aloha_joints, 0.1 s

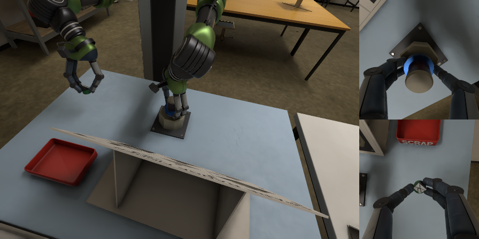R joints 27 -12 108 44 -86 69, 451 -311 942, 38 -9 -92, -24 -97 0, 17, tips 0 -18 145, 12 16 146, -12 16 146. L joints -24 31 48 28 -107 46, 522 -35 896, 1 0 -100, -94 -35 0, 51, tips 0 35 145, 12 -33 146, -12 -34 146. Torso joints 783. Base. Camera 937 -125 1316, -64 18 -75, 18 98 9
[-0.425, 0.543, 0.835, 0.495, -1.869, 0.807, 0.40, 0.000, 0.035, 0.145, 0.012, -0.033, 0.146, -0.012, -0.034, 0.146, 0.473, -0.214, 1.891, 0.770, -1.506, 1.206, 0.13, 0.000, -0.018, 0.145, 0.012, 0.016, 0.146, -0.012, 0.016, 0.146, 0.783, 0.000, 0.000, 0.000]

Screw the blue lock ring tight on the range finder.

[-0.488, 0.652, 0.645, 0.183, -1.969, 0.281, 0.29, 0.000, 0.016, 0.141, 0.012, -0.021, 0.144, -0.012, -0.020, 0.144, 0.473, -0.213, 1.890, 0.770, -1.507, 1.206, 0.02, 0.000, -0.008, 0.141, 0.012, 0.007, 0.143, -0.012, 0.007, 0.143, 0.782, 0.000, 0.000, 0.000]
